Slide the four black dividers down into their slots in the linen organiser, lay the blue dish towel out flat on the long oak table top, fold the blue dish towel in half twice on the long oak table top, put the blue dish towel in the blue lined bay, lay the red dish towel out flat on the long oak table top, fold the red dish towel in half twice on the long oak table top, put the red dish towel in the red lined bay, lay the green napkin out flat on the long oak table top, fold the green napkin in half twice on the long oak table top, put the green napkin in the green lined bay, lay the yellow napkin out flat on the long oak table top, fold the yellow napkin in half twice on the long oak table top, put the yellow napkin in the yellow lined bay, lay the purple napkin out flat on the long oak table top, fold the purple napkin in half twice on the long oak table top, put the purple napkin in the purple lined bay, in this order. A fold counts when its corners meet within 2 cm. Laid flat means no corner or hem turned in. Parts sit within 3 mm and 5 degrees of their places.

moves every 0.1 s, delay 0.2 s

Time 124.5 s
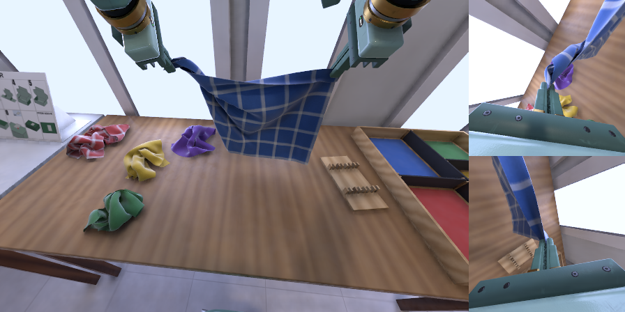C545 R559531347505582556507443582002e611511275 L464530355507575566519564425002e402488275 E505545

hold
hold
hold
hold
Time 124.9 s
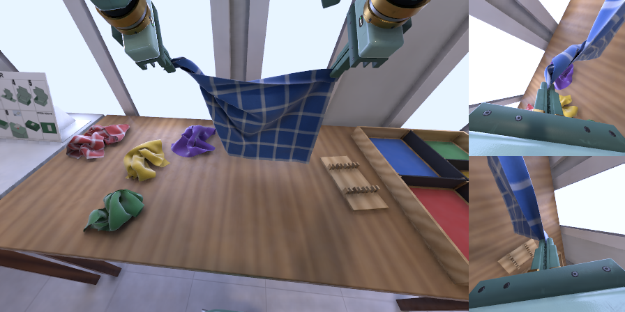C545 R559531347505582556507443582002e611511275 L464530355507575566519564425002e402488275 E505545

hold
hold
hold
hold
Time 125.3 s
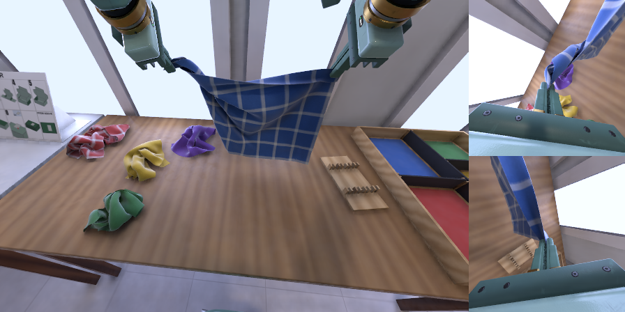C545 R559531347505582556507443582002e611511275 L464530355507575566519564425002e402488275 E505545

hold
hold
hold
hold
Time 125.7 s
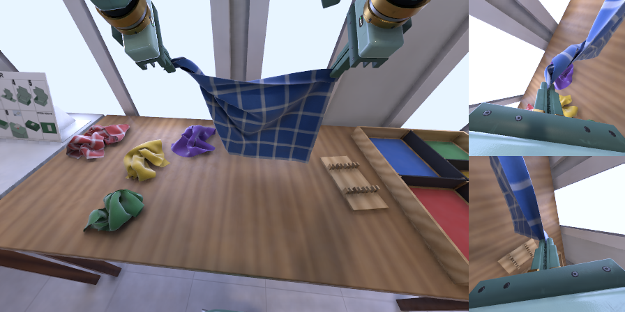C545 R559531347505582556507443582002e611511275 L464530355507575566519564425002e402488275 E505545

hold
hold
hold
hold
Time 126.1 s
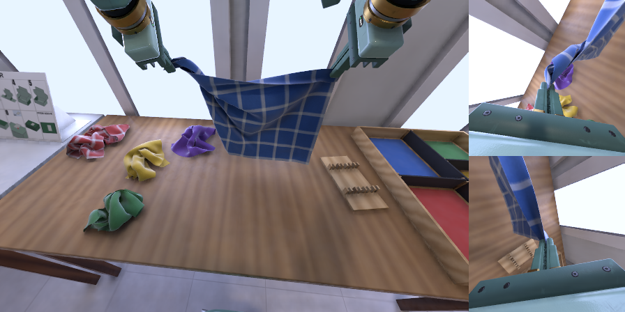C545 R559531347505582556507443582002e611511275 L464530355507575566519564425002e402488275 E505545

hold
hold
hold
hold
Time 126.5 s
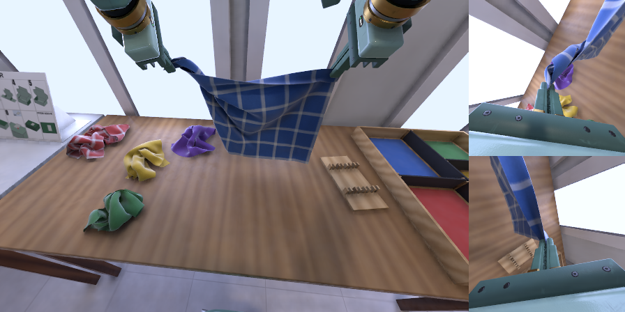C545 R559531347505582556507443582002e611511275 L464530355507575566519564425002e402488275 E505545

hold
Le495512508
Le491522515
Le492525517
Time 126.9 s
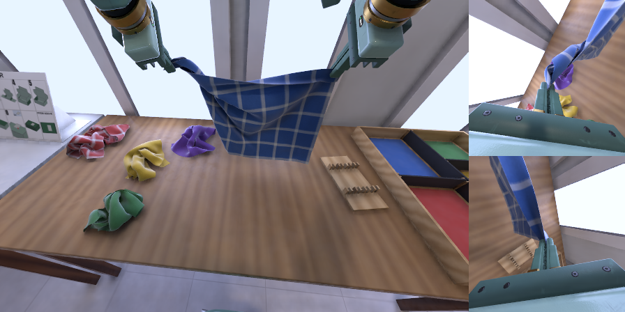C545 R559531347505582557507443582002e611511275 L464530355507575566519564425002e402488275 E505545

Le494525516
Le496525516
Le497525516
Le499525515
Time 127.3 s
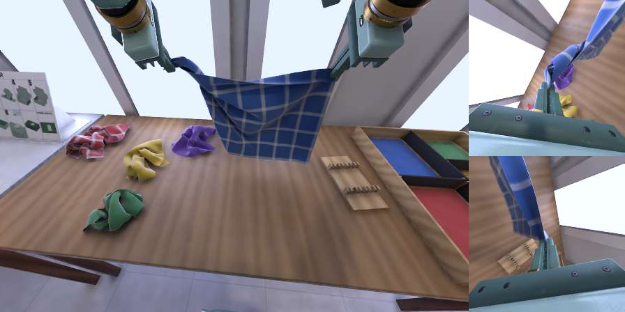C545 R559530347505582556507443582002e611511275 L464529355507575565519563425002e398498281 E505545

R500500498 L499500499499499500500e501518511
R500501497499500500500 L499501498497497500500e502507506
R500500494497500500500 L499501495495495499500
R500501490496500500500 L498502490492492498500
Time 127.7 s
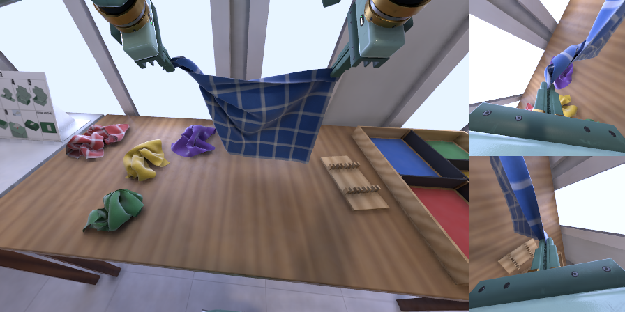C545 R559531347505582556506443582002e611511274 L463530354507576564520562424002e398508287 E505545

R499502488495500500500 L497504489489489497500
R500503488494500500500 L498503489488488497500
R500503487494500501500 L498503487488488497500
R499502486494500501500 L497503486487488497500
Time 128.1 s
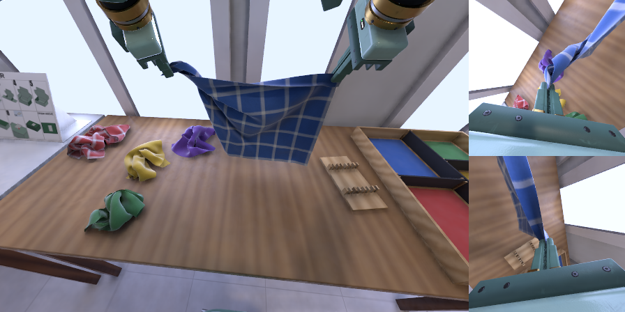C545 R559532343505586551507449586002e611510274 L463532351501584554532551420002e400506288 E505545

R499501486494500500500 L498503487487488497500
R499502487493500500500 L498503488488488497500e508493500
R500502487493500501500 L498503487488488497500
R500502487494500501500 L498503487487488497500
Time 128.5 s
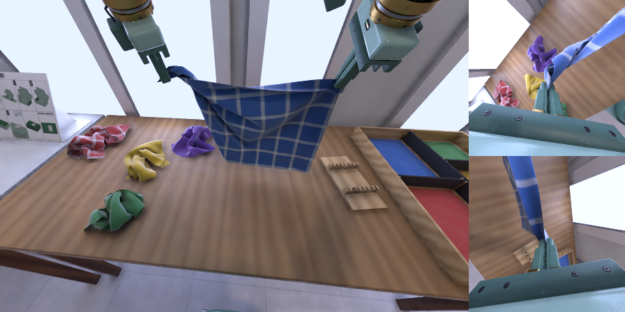C545 R559534337504590543507457590002e611509273 L462534346497593538549534420002e403500287 E505545

R500501487494500500500 L498503487487488497500
R500502487493500500500 L498502487488488497500
R500502488494500500500 L498503488488488497500
R500502488494500501500 L498502488488488496500
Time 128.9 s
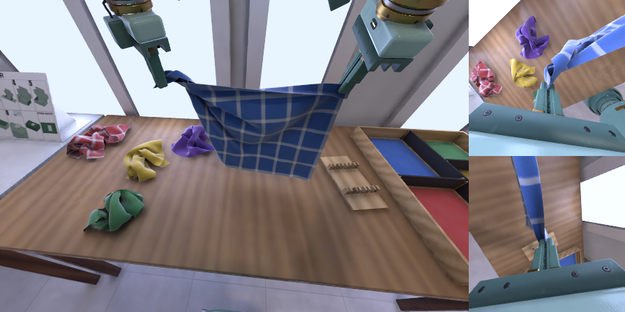C545 R559534332504594534508466594002e611508272 L461535340497598519564517425002e406497286 E505545

R500502490495500501500 L500502489490490497500e501508506
R499501493496500500500 L500501493493494498500e497525516
R499500496 L498502498497496499500e496527516
L497501500e497514508
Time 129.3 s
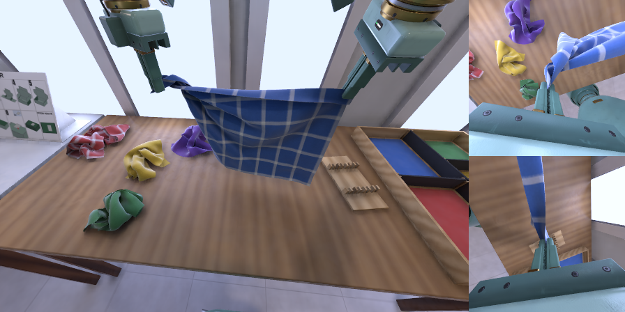C545 R559535327503596527508473596002e612507272 L460535335499600503576502435002e408496287 E505545

hold
L500498499500500500500
L500500500
hold
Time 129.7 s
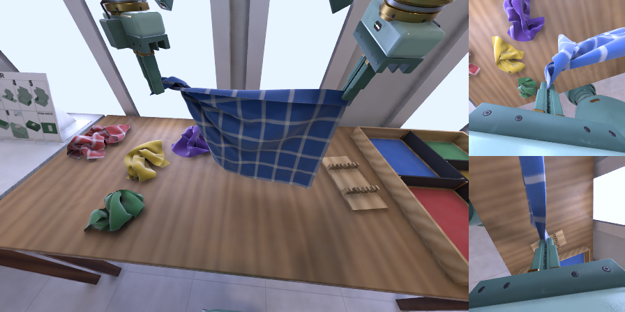C545 R559536327503597525508474596002e611507272 L460536336500600501577501437002e406504291 E505545

hold
hold
hold
hold
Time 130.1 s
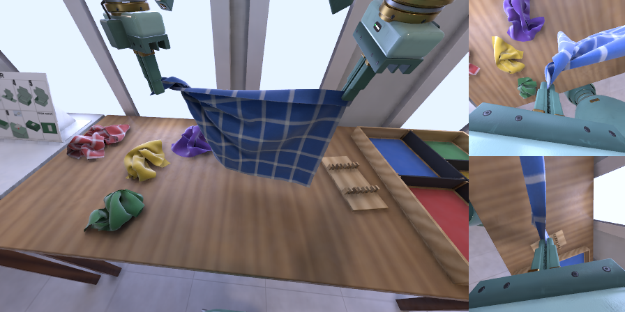C545 R559536327503597525508474596002e611507272 L460536336500600501577501437002e407504291 E505545

hold
R500499498
hold
hold
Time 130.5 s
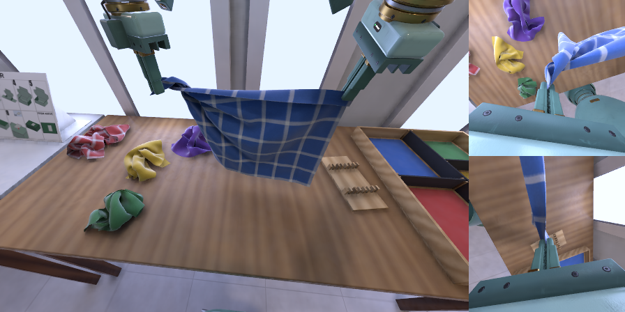C545 R559536327503597525508474596002e611507272 L460536336500600501577501437002e407504291 E505545

hold
hold
hold
hold
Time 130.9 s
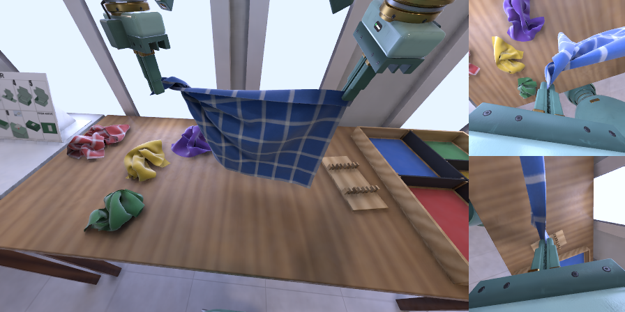C545 R559536327503597525508474596002e612507272 L460536336500600501577501437002e407504291 E505545

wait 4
B493500500
B481499501
R500498496 B474499502
B479499502
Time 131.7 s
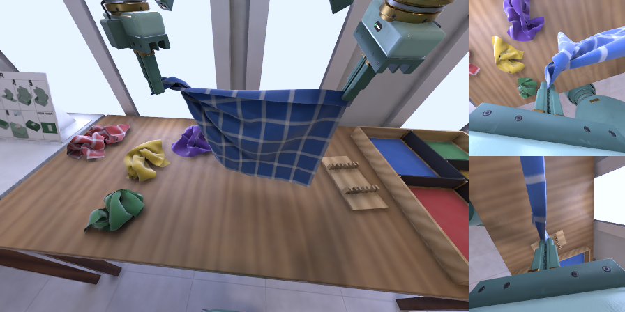C545 R559536327503597525508475596002e611507271 L460537336500600501577500437002e406503290 E505545

hold
R501503505
hold
hold
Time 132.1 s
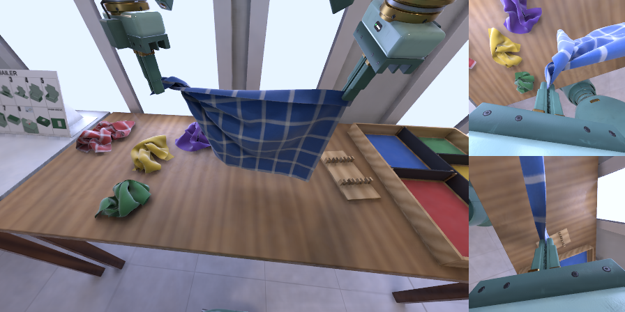C545 R559535327503596526508474596002e612508273 L460536336500600502577501437002e407504292 E505545

hold
hold
hold
hold
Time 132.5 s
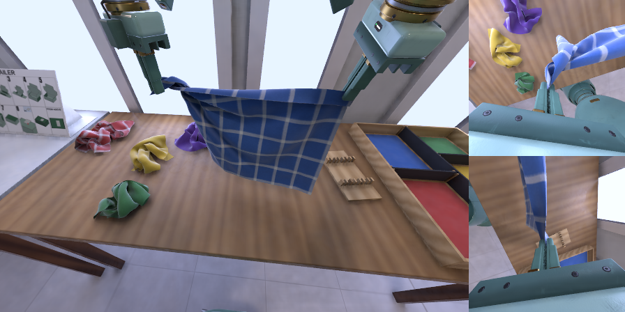C545 R559535327503597526508474596002e612507272 L460536336500600501577501437002e407504292 E505545

hold
hold
hold
R500500500
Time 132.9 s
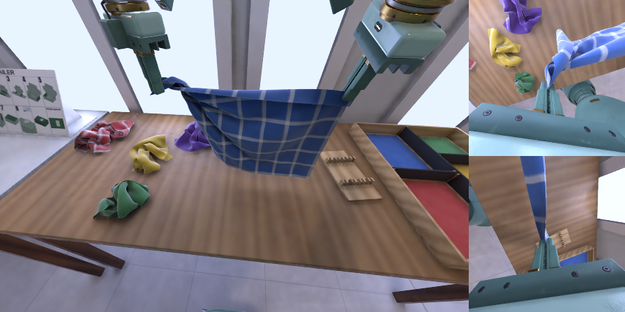C545 R559536327503597525508474596002e612507272 L460536336500600501577501437002e407504291 E505545

R500500502501500500500 L500500502502501501500
R500500506502500500500 L500500506504503502500
R501500512504500500500 L501500513508506503500
R501501518506500499500 L501501519511508503500
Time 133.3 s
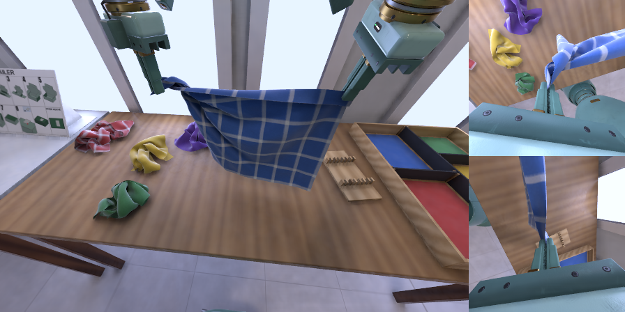C545 R559536327503597526508474596002e612507272 L460537336500600502577502436002e407504291 E505545

R501501521508500499500 L501502521513510504500e501505503
R501500522508500499500 L501501521514510505500
R502500521508500499500 L502500521514510505500
R503500521508500500500 L502500521514511504500e498505502
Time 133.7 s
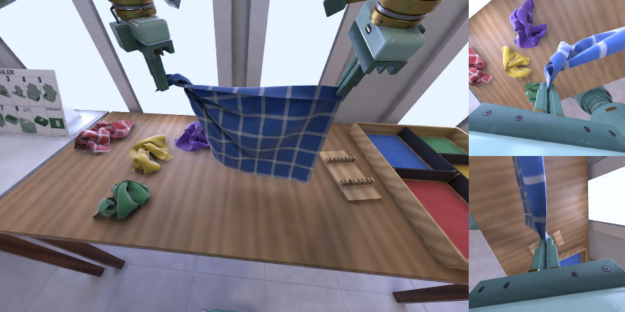C545 R559536334504594534508466594002e611509273 L460537343496599517568515429002e408505293 E505545

R502501521508500500500 L502500521514511504500e497503500
R501500521508500499500 L502499521514511505500e497503500
R502500521509500499500 L502500521514510505500e496504500
R502500520509499500500 L503500521514510504500e495503499
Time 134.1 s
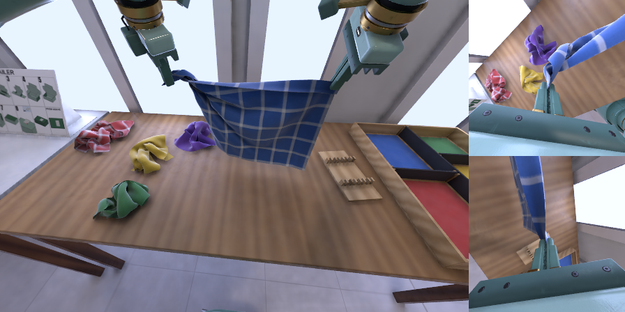C545 R560537344504590544508456589002e610511275 L461537353493593537555534424002e407507294 E505545

R502501520508500500500 L503500520514511504500e495504499
R502500521508500499500 L503500521514511504500e494504498
R501499521508500499500 L503500521514510504500e494503498
R501498519508500499500 L503499519513510504500e495502498
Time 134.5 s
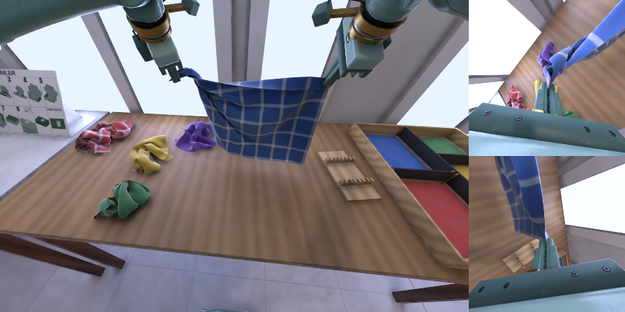C545 R561537354505584554507446584002e609514278 L463538363494583556540553425002e406510294 E505545

R502499513506500500500 L502499512510508503500
R501501509503500500500 L501500508506504502500
R500498504502500500500 L501499504503502501500
R500499500 L500499500
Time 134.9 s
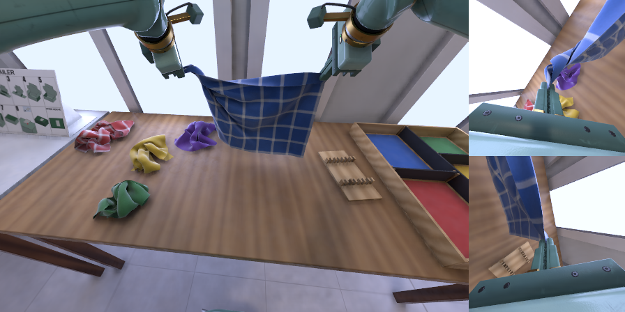C545 R562537362506578562506437578002e608517279 L464538371499571570526568431002e404510293 E505545

hold
hold
hold
R500499499
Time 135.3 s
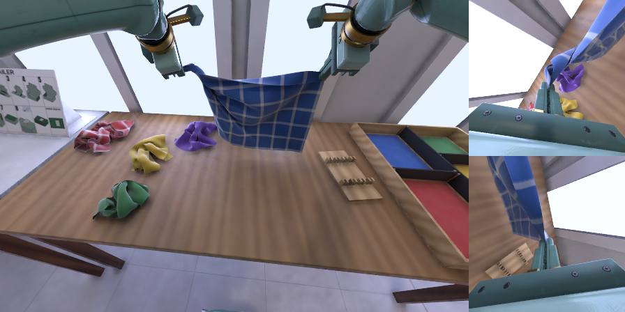C545 R562537363506577564506436577002e608517280 L464537372500569572525570433002e404511293 E505545

hold
L500499498
hold
hold
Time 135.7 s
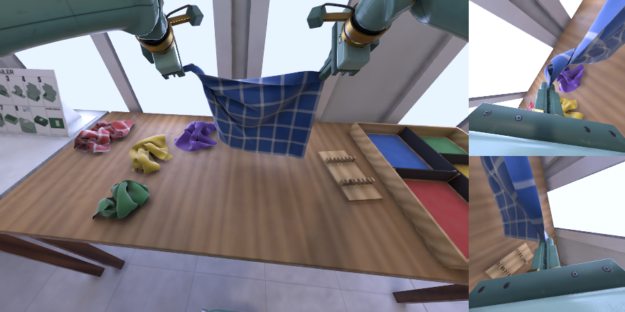C545 R562537363506577563506436577002e608517280 L464538372499570572525570433002e404511293 E505545

hold
hold
R500503496 L500503497
R500507493499500500500 L499507493499499500500
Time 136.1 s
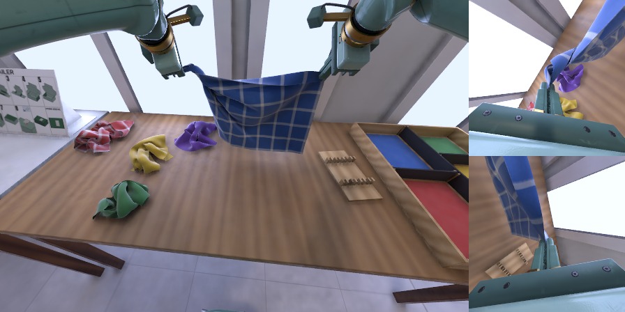C545 R562537363506577563506436577002e608517279 L464538371499570572525570433002e404511293 E505545

R499514488497500500500 L499514487496498499500
R498521483496500500500 L499519482494497499500
R498524479496500500500 L497522480494497499500e494504498
R499525477495500501500 L497524479494497498500e492507498
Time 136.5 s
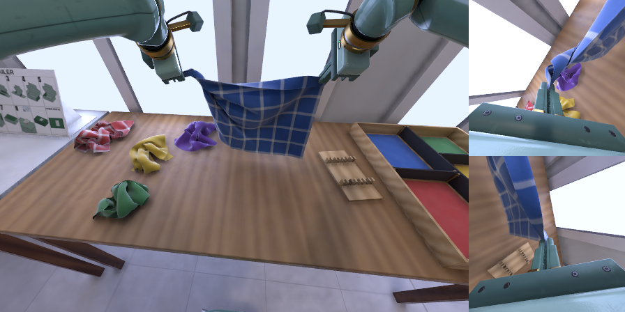C545 R561540360506578562506438578002e609518279 L464541369499571570526568431002e403511293 E505545

R498526477494500501500 L497525478494497498500e493506498
R498525477494500501500 L497525478493498498500e494501496
R498525477493500500500 L499524478493499498500e495495494
R499525476493500500500 L499524477493499498500e495498495
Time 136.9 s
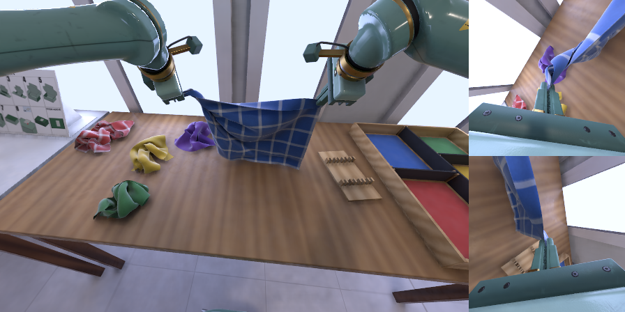C545 R561552351505582556507443582002e614522276 L463552360498577563531561427002e400514292 E505545

R498523476493500501500 L498523477493499498500e494504497
R498524477493500501500 L498523476493499498500e493508498
R498523478493500500500 L498523476493499498500
R499523477493500500500 L498524476493499498500e494501496
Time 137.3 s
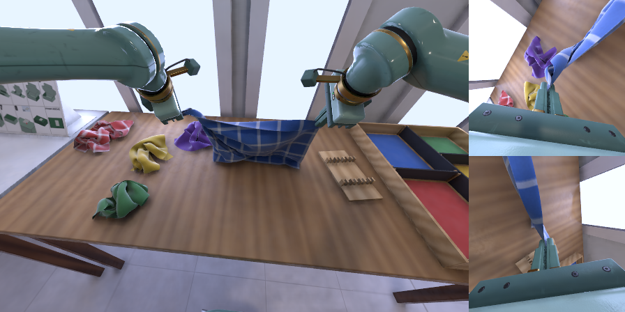C545 R560562341504587548508452587002e617526274 L462562350499583555534552422002e397513289 E505545

R498523477493500501500 L499524476493499498500e497497496
R497523476493500501500 L499523476493499498500
R497525476493500501500 L499524477492499498500
R498524477493500501500 L499524478492499498500
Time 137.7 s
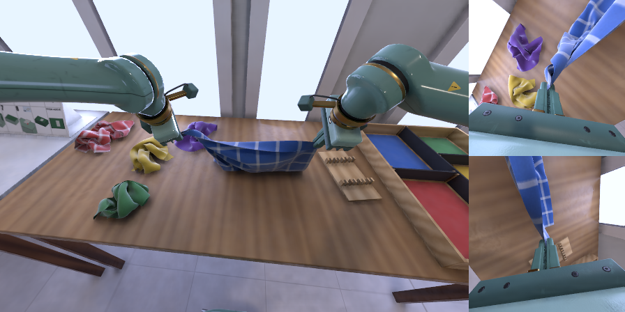C545 R559573331504592539508460591002e619530273 L461574340501588547537544418002e394514288 E505545

R498525477493500500500 L498525477493499499500e499500499
R498525478494500500500 L498524477493499499500
R498525479494500501500 L498524478493499499500
R499525479494500501500 L498525477493499500500
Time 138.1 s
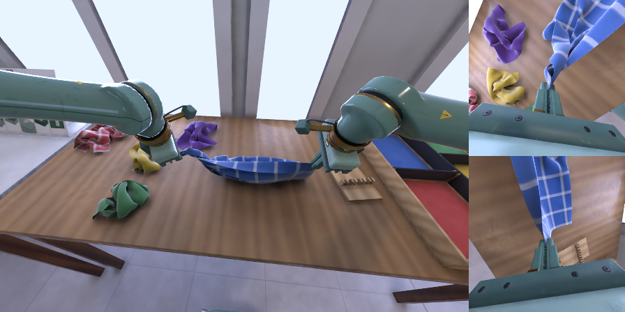C545 R558584321503595530508470595002e621534271 L461584330502593537539533414002e393516287 E505545

R499525478494500500500 L498524477493499500500e500503502
R498525477494500500500 L498524477492499499500e501502502
R498524477494500501500 L498524477492499499500e500507502
R498524477494500501500 L499524477493499499500e499510503
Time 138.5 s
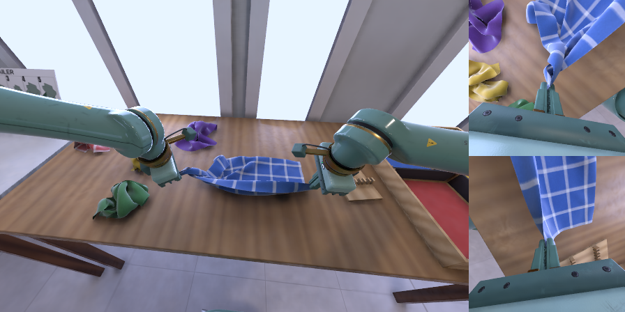C545 R557595312502598522508478597002e622540270 L460595320502596528541524412002e393518288 E505545

R499524477494500501500 L499524477493499499500e503505504
R499523477494500500500 L498524477493499499500e504503504
R498523477494500500500 L497522478494500499500e499508502
R497523477493499501500 L497521478494501498500e498509501
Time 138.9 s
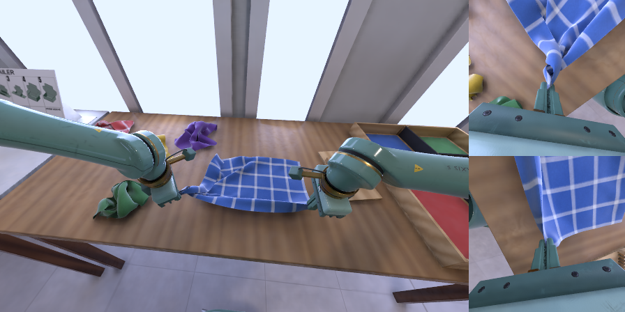C545 R557606302501599513508487599002e623546268 L459606310503599517543514411002e393520289 E505545

R497522478494500501500 L497519478494500497500e499505500
R498520480495500501500 L498517479495500497500e499506500
R498515484496500500500 L498512484e499505500
R499510489497500500500 L499508490498500499500e500503501
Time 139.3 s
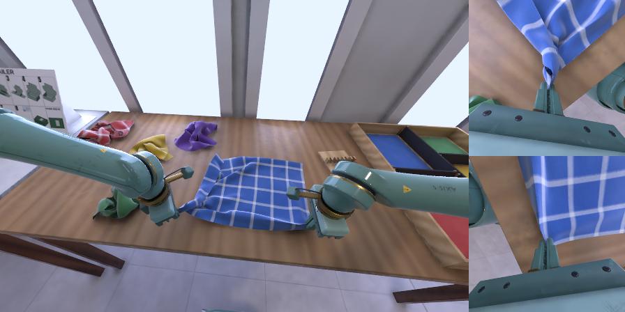C545 R556617292501600504508496600002e623551267 L458616301506600508543504410002e393524290 E505545

R499504495 L500503496498500499500
hold
hold
hold
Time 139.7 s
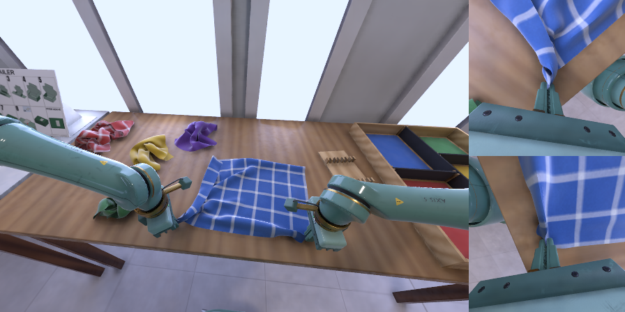C545 R555622287500600500508500600002e623554266 L457620296508600504543500410002e393525290 E505545

hold
hold
R500500500
hold
R500500500
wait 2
L500500499500500500538
hold
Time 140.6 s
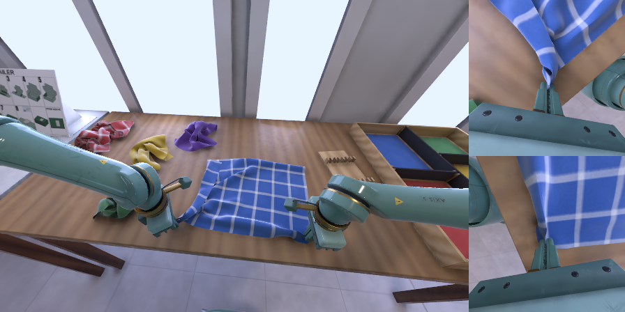C545 R555622288500600500508500600002e623554267 L457620296508600504543500410002e393525290 E505545

hold
hold
hold
hold
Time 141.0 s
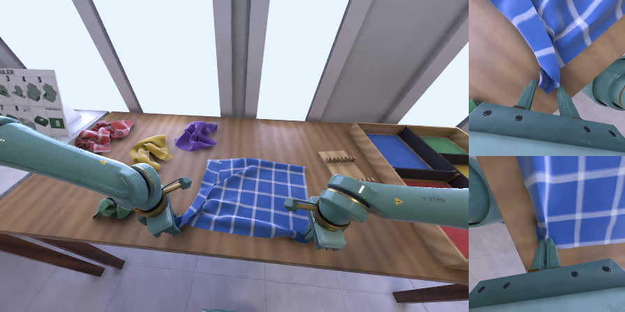C545 R555622288500600500508500600002e623554267 L457620296508600504543500410040e393525290 E505545

L498498499
L496496498
L493494496
L490492494e493490491
L488485495500500501500e492484488
L489477497499500502500e491482485
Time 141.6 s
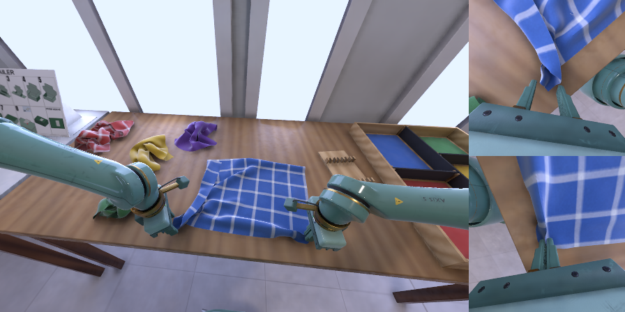C545 R555622288500600500508500600002e623554267 L456619296508600504543500410040e391524288 E505545

L490469500499500503500e493479484
L492466503498500504500e496477486
L492464505498500504500
L492463506498500504500
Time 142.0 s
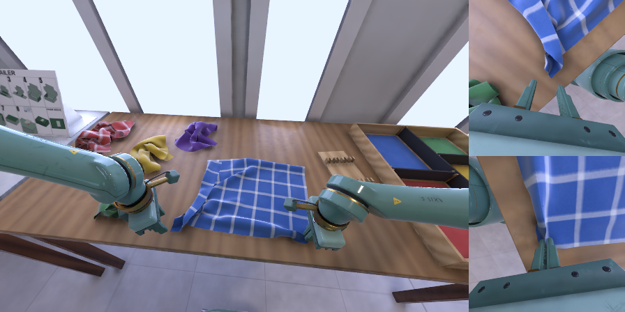C545 R555622288500600500508500600002e623554267 L451609295506600504543501410040e387517283 E505545

L494465511498500503500
L496467519499500502500
L497470524e503488495
L498472526e504492499
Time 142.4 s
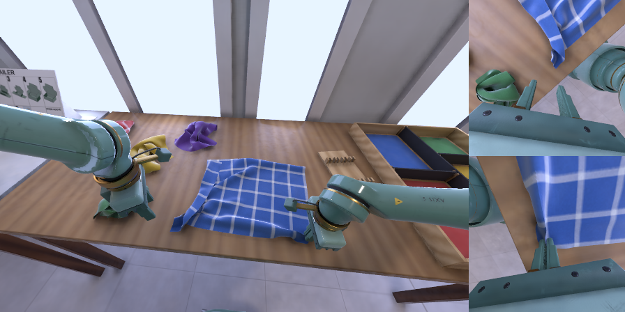C545 R555622288500600500508500600002e623554267 L448594298501600501543500410040e386507276 E505545

L498475526
R500500500 L499477524
L499482518
L499488511
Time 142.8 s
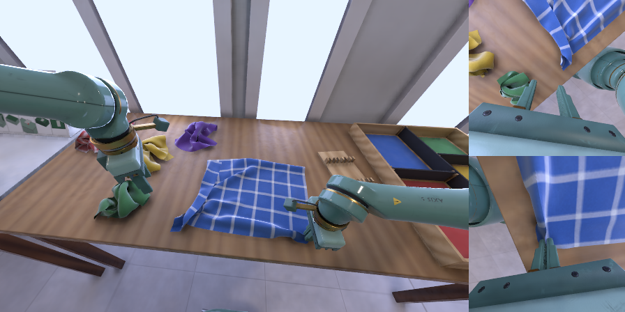C545 R555622288500600500508500600002e623554267 L447582309500600500543500410040e388503274 E505545

L499493505
hold
hold
hold
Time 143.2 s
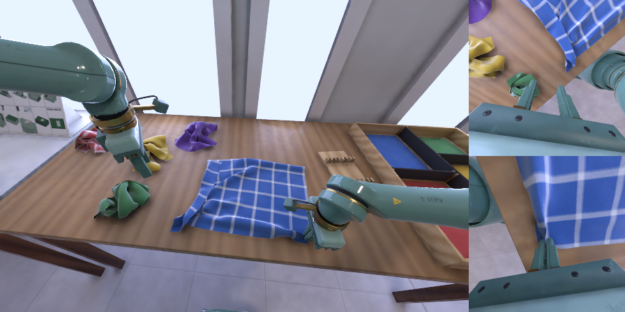C545 R555622288500600500508500600002e623554267 L446576315500600500543500410040e389500274 E505545

L499500500
L499500501501499500500
L500500504502497498500
L500499507504494497500
L499498509506491495500
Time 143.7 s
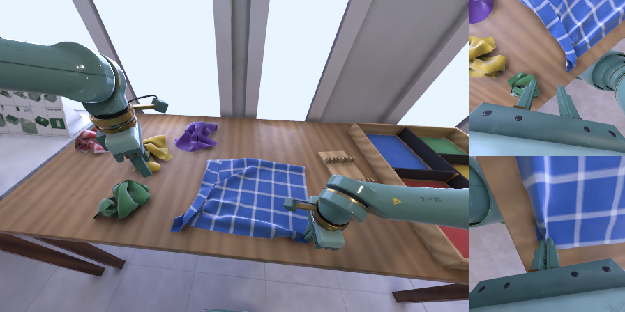C545 R555622288500600500508500600002e623554267 L446576315501600501544501410040e389500274 E505545

L499498511507489493500e493502491
L500497514508488492500e493501490
L500495518510486490500e491503488
L500493520512484488500e488504486
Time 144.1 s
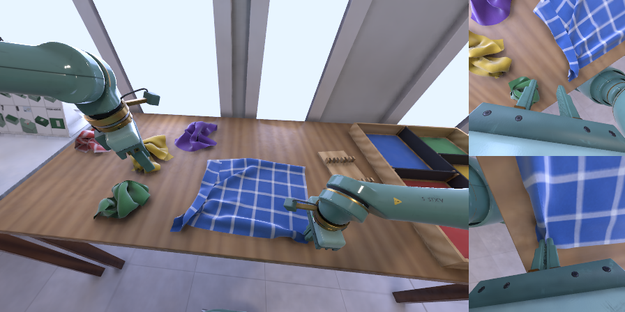C545 R555622288500600500508500600002e623554267 L446575320508599511556504417040e387501272 E505545

L500491521513483485500e487506485
L500488522513483483500e486507484
L501484523513483480500e485510483
L503480523514484477500e484512482
